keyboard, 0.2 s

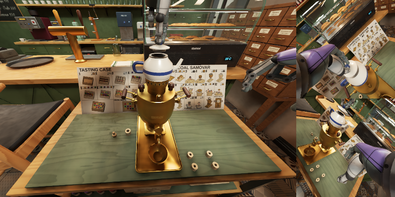R 291 135 192, 0 100 0, -47 0 88, 73, tips 15 3 124, 24 91 125, 6 91 125, -10 40 66. L 34 35 343, 0 100 -1, -21 -1 -98, 8, tips 16 -36 124, 24 -60 125, 6 -57 125, -10 -43 56. Base. Head -8 37. Camera 480, 0 60 80, 100 0 0

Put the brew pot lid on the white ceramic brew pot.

L> a1 f8 w1 k2 x8
